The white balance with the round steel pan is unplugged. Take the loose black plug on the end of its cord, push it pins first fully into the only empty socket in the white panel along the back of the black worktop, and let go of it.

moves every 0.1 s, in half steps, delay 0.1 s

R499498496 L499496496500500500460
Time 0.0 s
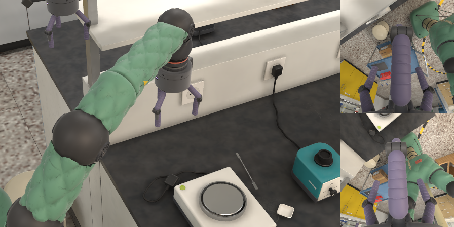C540 R510724510500600500546500411102e468676436 L438720582499600499546500411102e373670524

L501498490501502498460
L504500480503506499460
L507500471503508497500
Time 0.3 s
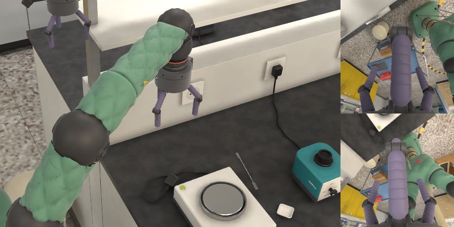C540 R510724510500600500546500411102e468676436 L438720582499600499546500411102e373670524

L510502461506512495500
L514502456506514494460
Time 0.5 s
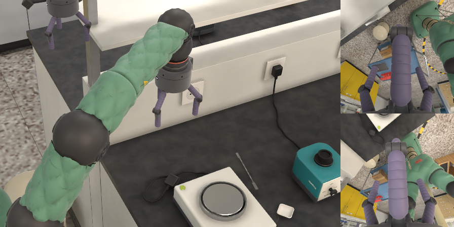C540 R510724510500600500546500411102e468676436 L438720580499600500544500410099e372670523

R499496497 L518506451506516494472
L523508448506518494500
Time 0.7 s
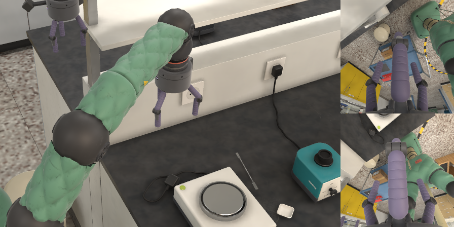C540 R510724510500600500546500411102e468676436 L439721577501600501541501409066e370670521

L528512446508520494500
L531514443509522492500
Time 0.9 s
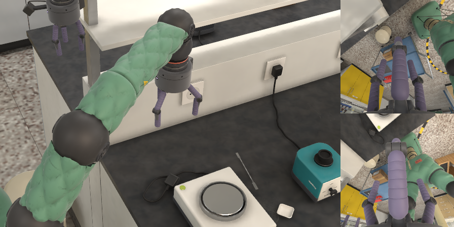C540 R510724510500600500546500411102e468676436 L441722574502600503537502407057e368670520

L531516441509522490500
L536520440509524490500
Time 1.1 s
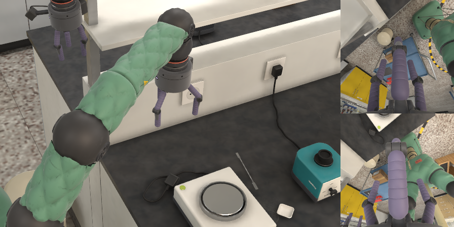C540 R511724510500600500546500411102e468676436 L443723570504600506531504405057e366670519

L540526441509526490500
L543530444509526490500
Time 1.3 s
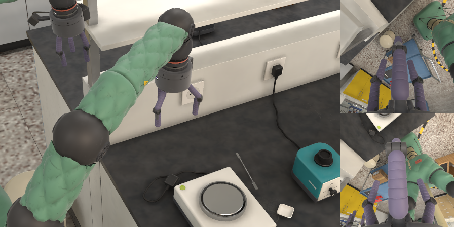C540 R510724510500600500546500411102e468676436 L446725565507599508526506404057e364671518

L547532445509528490500
L550534447510528488500
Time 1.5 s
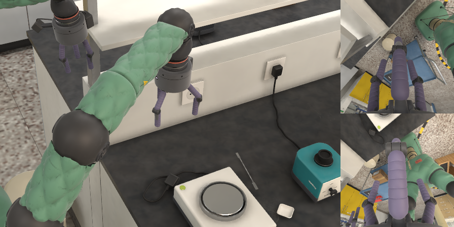C540 R510724510500600500546500411102e468676436 L449727561510599510519508402057e363671518

L552538447512530489500
L555544450512530489500
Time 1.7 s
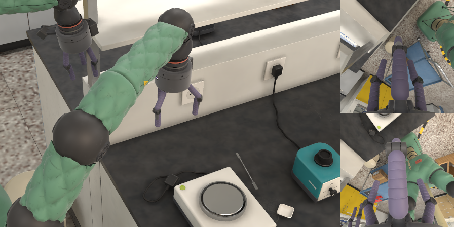C540 R510724510500600500546500411102e468676436 L453730557513598512512510401057e363672519

L556548455512530489500
L563554461512530489500
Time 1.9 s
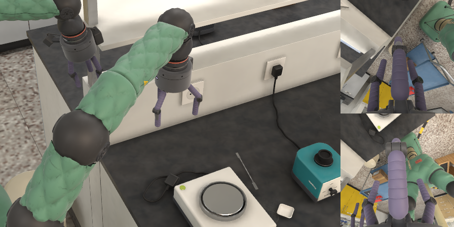C540 R510724510500600500546500411102e468676436 L458733554517598514504513401057e363672519

L565560466512530489500
L570564472512530487500
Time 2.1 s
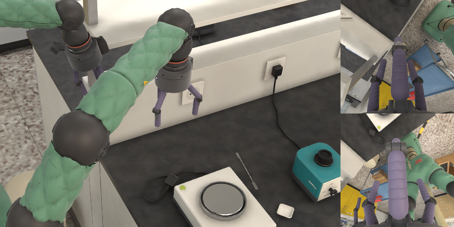C540 R510724510500600500546500411102e468676436 L462738551521597515496517401057e364672520

L570568478511530487500
L572570485511530487500
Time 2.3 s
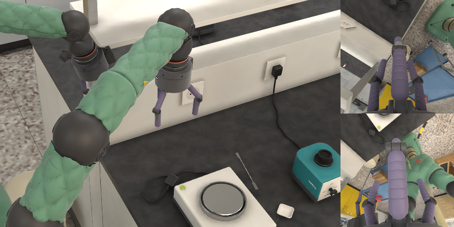C540 R511724510500600500546500411102e468676436 L468743548525595517489520403057e367672521

L574574492512530489500
L575576496512528489500
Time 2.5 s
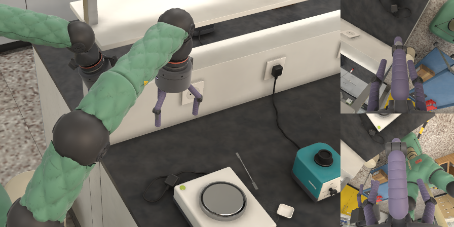C540 R511724510500600500546500411102e468676436 L473748547529594517482523404057e371672522

L575578496512528489500
L571578499510526488500
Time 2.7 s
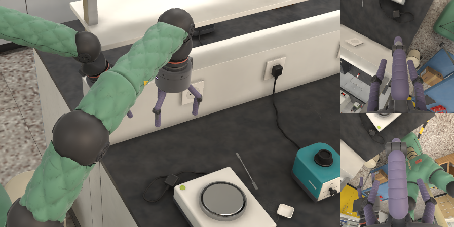C540 R510724510500600500546500411102e468676436 L479754547533593518475527407057e376672523

L571578501510526488500
L569578507509524490500
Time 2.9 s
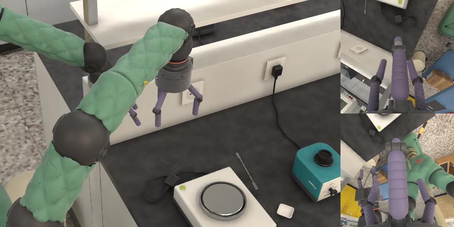C540 R511724510500600500546500411102e468676436 L485761547537591518469530410057e382672525

L568574511509524490500
L565572514509522490500
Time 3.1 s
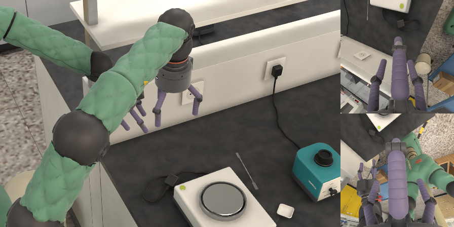C540 R510724510500600500546500411102e468676436 L492769548541590517463533414057e391674528

L561570513509520490500
L557564512509518492500
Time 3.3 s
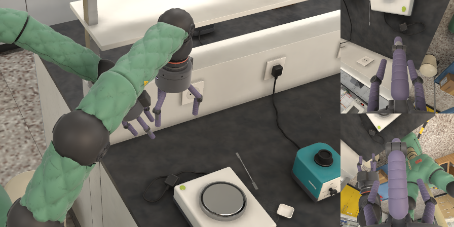C540 R511724510500600500546500411102e468676436 L496773548543589517459535416057e394675529

L551558510509516492500
L547550511508514494500
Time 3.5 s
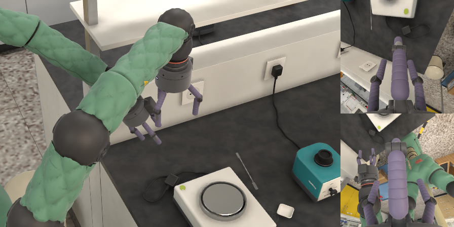C540 R511724510500600500546500411102e468676436 L501779550546587516456538419057e400677531

L541544511506512494500
L529532509504510495500
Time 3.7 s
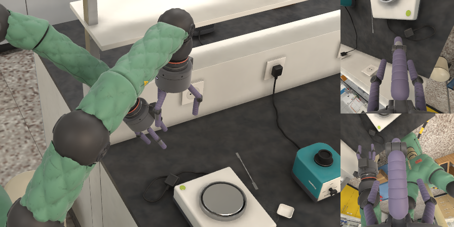C540 R511724510500600500546500411102e468676436 L505783550548586516453541422057e404679533

L517516505503506497500
hold
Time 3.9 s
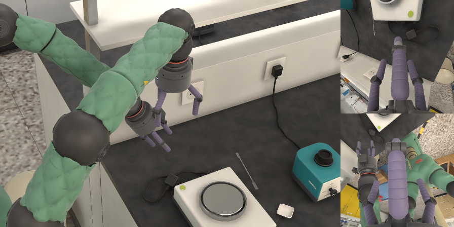C540 R511724510500600500546500411102e468676436 L508786551549586516451542424057e408681534

hold
hold
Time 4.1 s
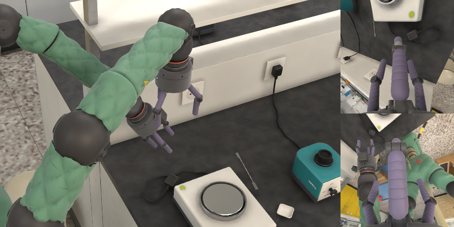C540 R511724510500600500546500411102e468676436 L508787552550585515450543425057e409682534

hold
hold
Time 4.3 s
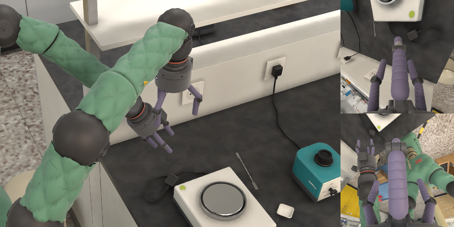C540 R511724510500600500546500411102e468676436 L509787552550585516450543425057e409682534

hold
hold
L499494497
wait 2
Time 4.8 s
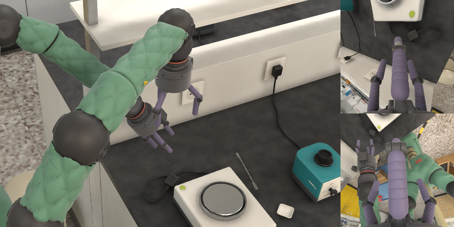C540 R511724510500600500546500411102e468676436 L509787552550585516450543425057e409682534

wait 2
R497502497 L497500497
R497512497e501516503 L497512497e505514504
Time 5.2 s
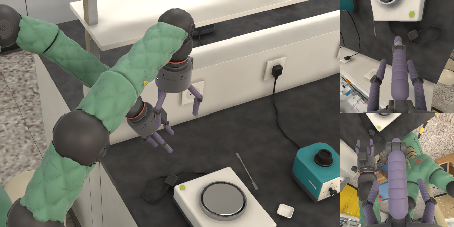C540 R511724510500600500546500411102e468676436 L509787552550585516450543425057e409682534

R499528497e503534503 L499528497e505532504
R499546497e503554503 L499548497e506550502
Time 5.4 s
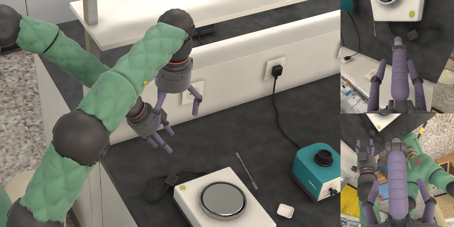C540 R510724510500600500546500411102e468676436 L508787552550585516450543425057e409682534

R499562497e503560503 L499564497e508564502
R499570497e502562501 L499568497e510566503
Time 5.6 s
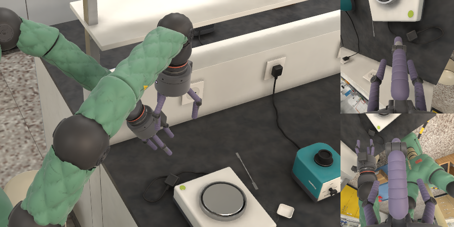C540 R510728510500600500546500411102e468679436 L508791552550585516450543425057e409685534

R499562497e502558501 L499560497e508562502
R499556497e502556501 L499554497e506558502
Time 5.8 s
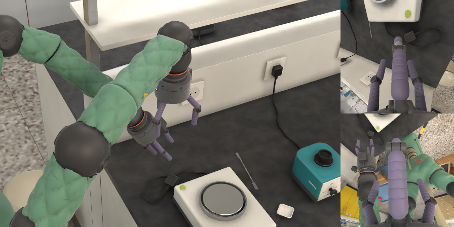C540 R510733510500600500546500411102e468684436 L508797552550585516450543425057e409690535

R499550497e503556503 L499550497e504556501
R499552497e503558503 L499554497e504558501
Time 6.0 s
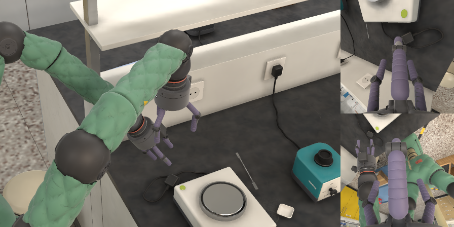C540 R510738510500600500546500411102e468688435 L508801552550585516450543425057e410695535

R497554497e503560503 L499554497e504560501
R497556497e501562503 L499556497e504562501
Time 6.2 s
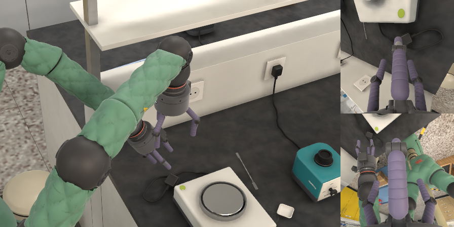C540 R511742510500600500546500411102e468692435 L508806552550585516450543425057e410699535

R499556496e501562503 L499554497e504560501
R499548497e503558503 L499548497e502554501
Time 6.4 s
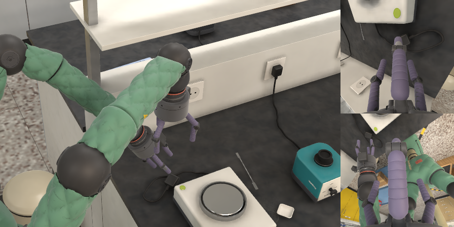C540 R510747510500600500546500411102e468697435 L508810552550585516450543425057e409704535

R499532496e503552505 L499532497e500544500
R499516497 Le500528500
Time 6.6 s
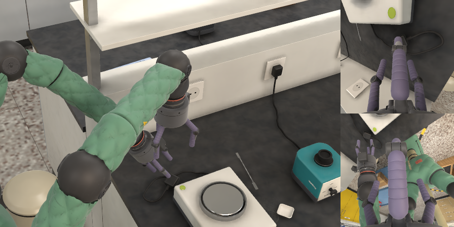C540 R510751510500600500546500411102e468702435 L508815552550585516450543425057e409708535

hold
hold
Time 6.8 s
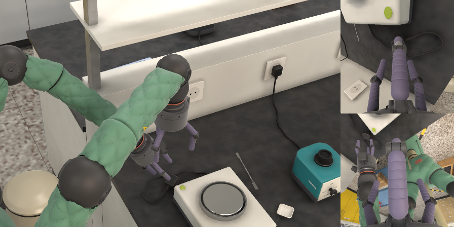C540 R510754510500600500546500411102e468705436 L508817552550585516450543425057e409711534

hold
R499500497
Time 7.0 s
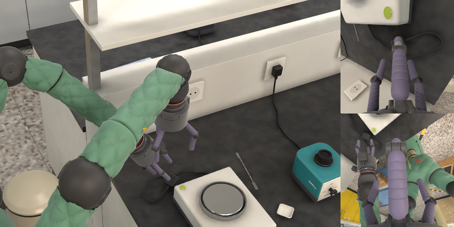C540 R510753510500600500546500411102e468705436 L508817552550585516450543425057e409711534

hold
hold
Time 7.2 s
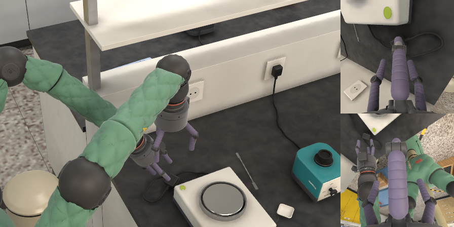C540 R510754510500600500546500411102e468705436 L508817552550585516450543425057e409711534

L499498497500500500496
L501500498
L501504498
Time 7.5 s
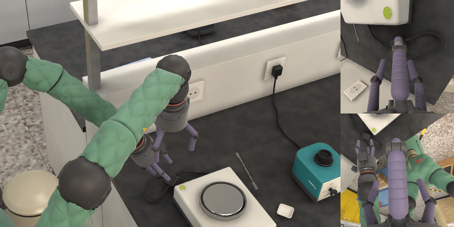C540 R510754510500600500546500411102e468706436 L508817552550585516450543425057e409711534

L503508499
L503510499
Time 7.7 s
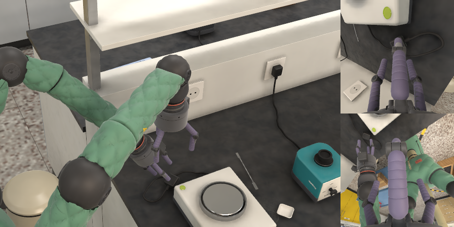C540 R510754510500600500546500411102e468706436 L509817552550585516450543425053e409711534

L504510499
L504510499
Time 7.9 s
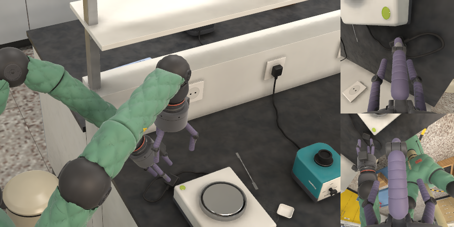C540 R510754510500600500546500411102e468706436 L509819552550585516450543425053e410712535

L506510500
L504512499
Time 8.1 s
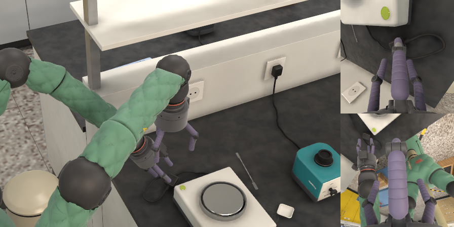C540 R510754510500600500546500411102e468706436 L509820552550585516450543425053e411712535

L504512499
L504510499
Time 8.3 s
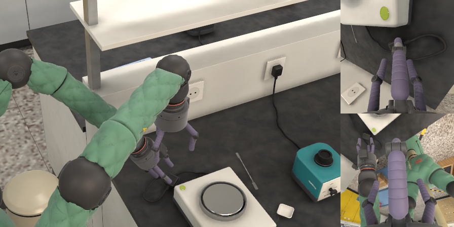C540 R510754510500600500546500411102e468706436 L510821552550585516450543425053e411713535

L506510500
L506510500
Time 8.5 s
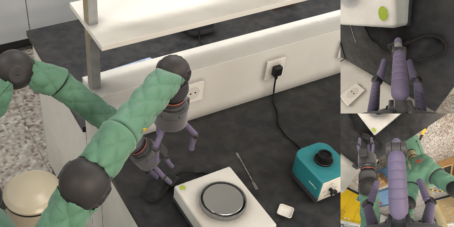C540 R510754510500600500546500411102e468706436 L510822552550585516450543425053e413714535

L506512500501500503500
L506512500
